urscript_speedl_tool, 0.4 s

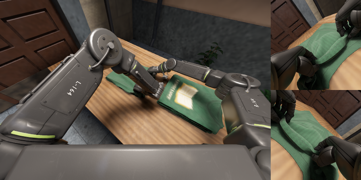R 108 527 473, -16 99 4, -88 -16 45, 0, tips 14 39 101, 17 51 105, 3 49 104, -10 47 101, -23 48 92. L 31 524 355, -4 98 21, 71 18 -68, 0, tips 13 -41 100, 17 -51 105, 4 -49 103, -11 -47 102, -23 -48 92. Base. Head 0 56. Camera 1362, 0 83 56, 100 0 0

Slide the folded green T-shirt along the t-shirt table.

speedl(in_tool([0.012, -0.003, -0.003, 0.01, -0.03, 0.07]), a=5) # right
rq_move(255) # right
set_thumb([0.000, 0.000, 0.000]) # right
set_index([0.000, 0.000, 0.000]) # right
set_middle([0.000, 0.000, 0.000]) # right
set_ring([0.000, 0.000, 0.000]) # right
set_little([0.000, 0.000, 0.000]) # right
speedl(in_tool([-0.009, -0.003, -0.002, -0.01, 0.01, 0.04]), a=5) # left
rq_move(255) # left
set_thumb([0.000, 0.000, 0.000]) # left
set_index([0.000, 0.000, 0.000]) # left
set_middle([0.000, 0.000, 0.000]) # left
set_ring([0.000, 0.000, 0.000]) # left
set_little([0.000, 0.000, 0.000]) # left
set_base([0.000, 0.000, 0.000])
set_head([0.00, 0.00])
